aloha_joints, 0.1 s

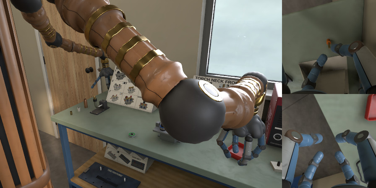R joints 85 57 -98 96 57 -86 63, 565 -540 129, 0 0 -100, 66 -75 0, 50, tips 0 -35 179, 35 0 179, 0 35 179, -35 0 179. L joints 70 63 -98 62 72 -68 -129, 661 640 73, 7 -5 -100, 58 82 -1, 20, tips 0 20 179, 145 0 158, 0 -19 178, -146 0 157. Torso joints 581. Base. Camera -91 -793 606, 57 74 -35, 79 -61 -1
[1.224, 1.102, -1.707, 1.087, 1.263, -1.180, -2.254, 0.10, 0.000, 0.020, 0.179, 0.145, 0.000, 0.158, 0.000, -0.019, 0.178, -0.146, 0.000, 0.157, 1.482, 1.000, -1.712, 1.669, 0.991, -1.499, 1.096, 0.25, 0.000, -0.035, 0.179, 0.035, 0.000, 0.179, 0.000, 0.035, 0.179, -0.035, 0.000, 0.179, 0.581, 0.000, 0.000, 0.000]

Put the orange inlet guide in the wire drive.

[1.205, 1.089, -1.701, 1.046, 1.262, -1.166, -2.274, 0.10, 0.000, 0.020, 0.179, 0.146, 0.000, 0.158, 0.000, -0.020, 0.178, -0.146, 0.000, 0.158, 1.481, 1.000, -1.711, 1.668, 0.991, -1.500, 1.096, 0.25, 0.000, -0.034, 0.179, 0.035, 0.000, 0.179, 0.001, 0.034, 0.179, -0.034, 0.001, 0.179, 0.581, 0.000, 0.000, 0.000]
